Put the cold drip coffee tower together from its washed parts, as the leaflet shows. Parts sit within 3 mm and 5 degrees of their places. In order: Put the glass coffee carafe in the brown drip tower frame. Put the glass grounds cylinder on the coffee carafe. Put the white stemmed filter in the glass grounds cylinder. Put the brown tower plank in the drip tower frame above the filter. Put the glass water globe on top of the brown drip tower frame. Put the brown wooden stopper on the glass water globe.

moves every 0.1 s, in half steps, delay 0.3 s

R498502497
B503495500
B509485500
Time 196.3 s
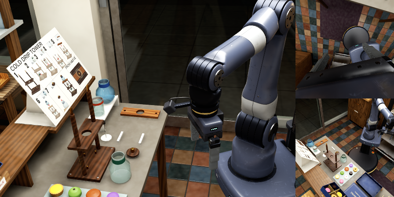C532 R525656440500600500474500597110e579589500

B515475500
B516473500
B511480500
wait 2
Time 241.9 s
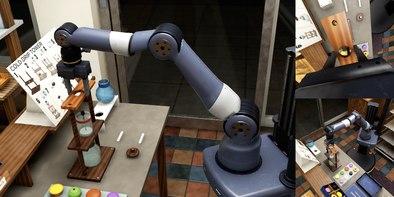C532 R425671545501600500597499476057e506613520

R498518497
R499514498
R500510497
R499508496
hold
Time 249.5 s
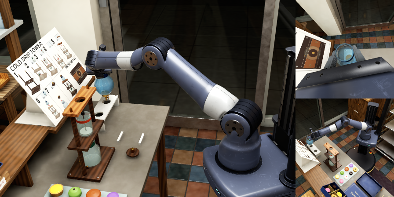C532 R433700643499567574600500502050e500636550

R501482474
R501460452
R498438431
R499432426
R499428418
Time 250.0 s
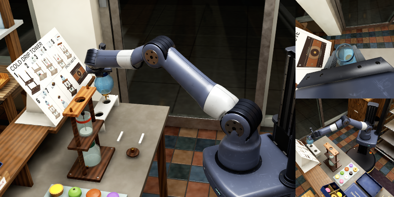C532 R434694637499567574600500502050e502631547

R496426415
R492424416
R489426418
R487424417
R486422418
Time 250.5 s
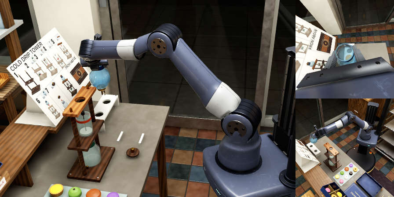C532 R433676618499567574600500502050e507617534

R483422420
R478424424
R471424429
R467424432
R465426426
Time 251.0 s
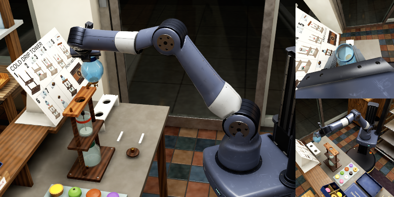C532 R429654597499567574600500502050e509611523

R468434421
R475448411503500500500
R485464401
R498480394
R511494394
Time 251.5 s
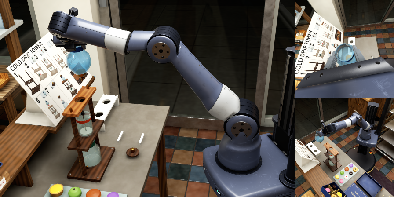C532 R421636577499567574600500502050e503615515

R520508400
R519522413
R512538446
R505550476
R500548493
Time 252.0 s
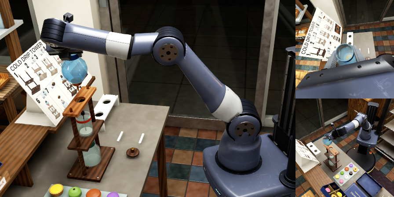C532 R424635551498566575600500502050e509609504

R499536496
R499522496
R499510496
R499504496
hold
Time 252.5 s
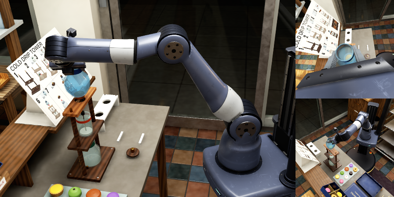C532 R425645548499567575600500502050e510608503

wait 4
R496502498
hold
hold
hold
R499508496
R498514494
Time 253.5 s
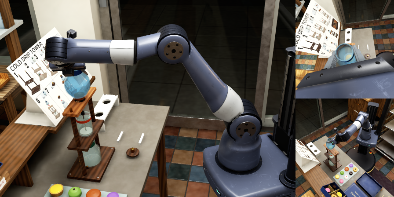C532 R425645548499567574600500502050e510608503

R498518494
R500518493
R501516494
R499512496
R498510497
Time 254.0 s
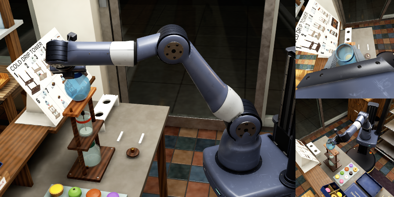C532 R425649547499567575600500502050e510608503

hold
hold
hold
R498504497500500500520
hold
hold
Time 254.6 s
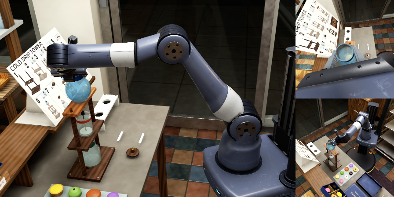C532 R425650547499567574600500502050e510608503

hold
hold
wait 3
R499486478
R501472459
R509474443
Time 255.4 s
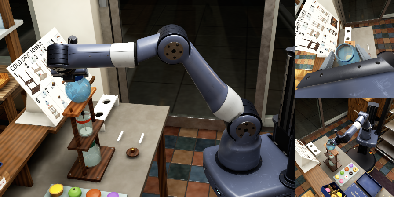C532 R425650547499567574600500502070e510608503

R520490437
R540522437
R556556445499500498470
R559578458497500500500
R556590471
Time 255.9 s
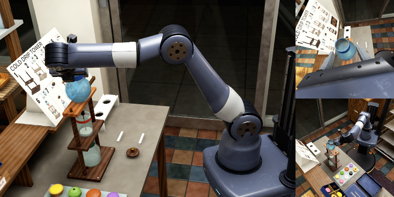C532 R430647534499567574600500502070e515605497

R548596487
R541600501
R534600519497500500500
R527598532
R525598536497500500500
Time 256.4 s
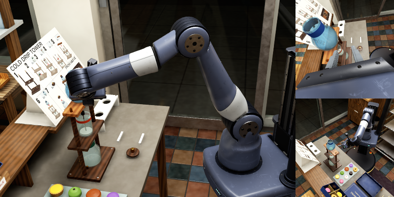C532 R444668528498567574600500502040e522600496

R526600535
R530600533497500500500
R533600530
R533600528
R534602525497500500500
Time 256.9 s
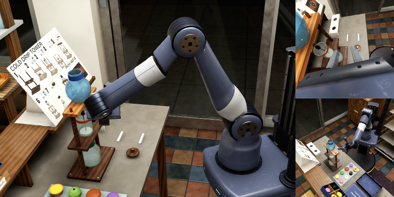C532 R452694538498569573600500502040e517603499

R534602522
R534602519
R533598518
R529586516497500500500
R521564512
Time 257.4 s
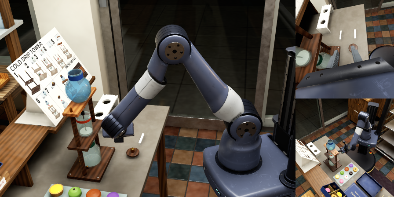C532 R462724546499570572600500502040e506611502

R512542506
R506524501
hold
hold
hold
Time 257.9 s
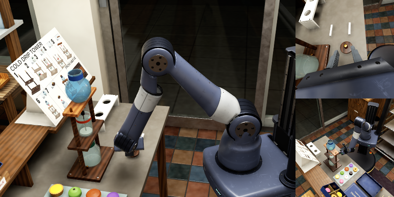C532 R467739549499571571600500502040e498619505

R498516511
R498528524
R498534531
R499532528
R500528523
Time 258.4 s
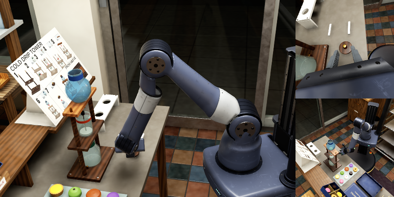C532 R467743553499571571600500502040e496621507

R499522516
R499514508
hold
hold
R500502497500500500460
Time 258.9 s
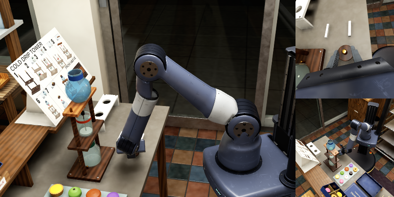C532 R467748558499571571600500502040e493626511

hold
hold
R498502497
hold
hold
R499502498
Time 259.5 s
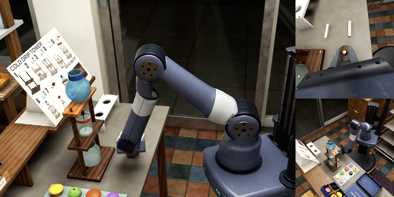C532 R468748558499571571600500502016e493626512

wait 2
R500482497
R500462497
R498460497
R498472497
R499484498
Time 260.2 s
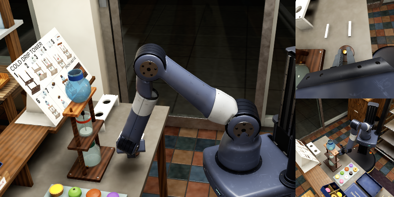C532 R468745558499571571600500502015e495622511

hold
hold
hold
R494474492
R488444484
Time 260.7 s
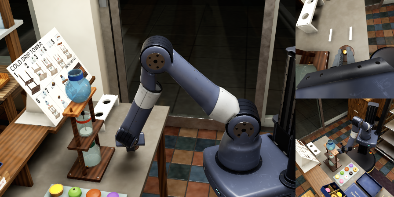C532 R468739558499571571600500502015e498619511

R484418479
R480404477
R478398477
R476398478
R474398479
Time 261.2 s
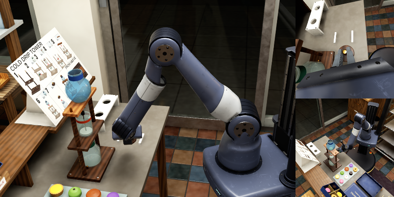C532 R465723554499571570600500502015e508609508

R476400481
R475400486
R473400490
R473398490
R475400486503500500500
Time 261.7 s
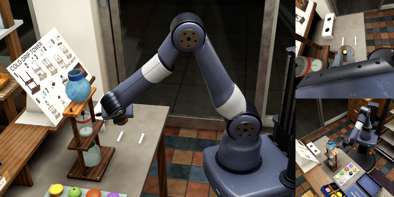C532 R459695550499571570600500502015e524599505

R473400488
R471400492
R471398494
R470396493
R468400491
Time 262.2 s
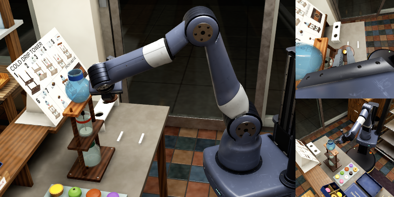C532 R451663548499571571600500502015e531596504

R464402492
R451410495
R436424495
R425464497
R419502499
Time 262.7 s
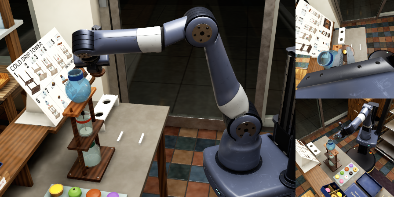C532 R442639546499571571600500502015e527597503

R436524501
R460528500
R483518498
R493510498
hold
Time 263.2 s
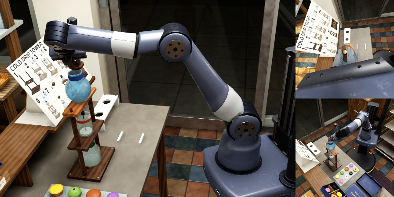C532 R426637547499570571600500502015e510608503

hold
hold
R498510497
R495516496
R495518496
R496518495498500501500
